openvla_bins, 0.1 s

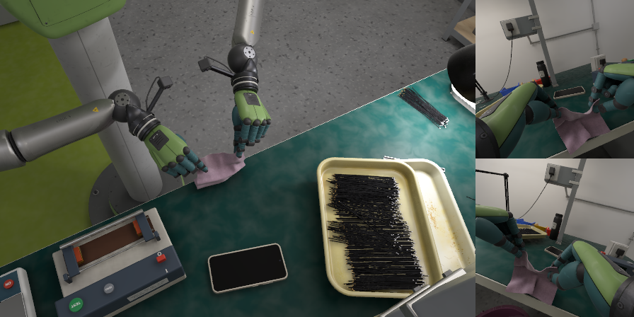R -82 22 824, 60 56 58, 42 40 -82, 0, tips 15 37 124, 18 50 125, 6 45 63, -11 43 56, -22 42 51. L 1 -20 835, -21 92 32, -42 -38 82, 0, tips 15 -43 126, 16 -56 127, 6 -45 63, -10 -43 56, -22 -42 51. Camera 783, 2 -53 -85

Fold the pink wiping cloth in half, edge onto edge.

129 127 122 140 122 133 0 128 128 128 128 128 128 128 128 128 128 128 128 128 128 128 129 127 122 141 123 131 0 128 128 128 128 128 128 128 128 128 128 128 128 128 128 128
